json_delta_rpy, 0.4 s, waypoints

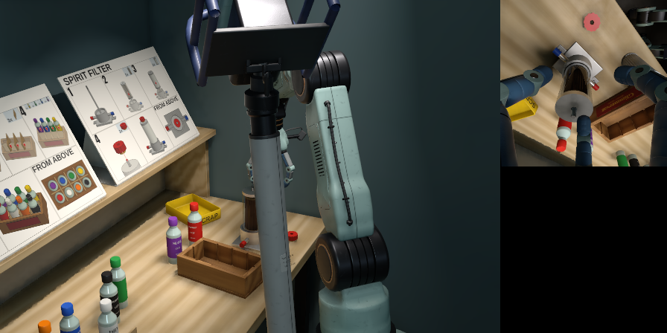R 441 -115 196, 0 0 -100, -76 65 0, 73, tips 0 -45 147, 38 22 146, -39 23 147. Base. Camera -851 728 871, 79 -47 -38, -52 -86 -1

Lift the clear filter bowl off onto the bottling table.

{"arm": {"position": {"x": 23.1, "y": 45.2, "z": -15.9}, "rotation": {"roll": 0.2, "pitch": 0.1, "yaw": 0.0}, "thumb": {"thumb_x": 0.0, "thumb_y": -0.1, "thumb_z": 0.0}, "index": {"index_x": 0.8, "index_y": 0.3, "index_z": -0.2}, "middle": {"middle_x": 0.5, "middle_y": 0.3, "middle_z": 0.2}}, "base": {"forward": -0.1, "left": 0.1, "turn_left": 0.0}}
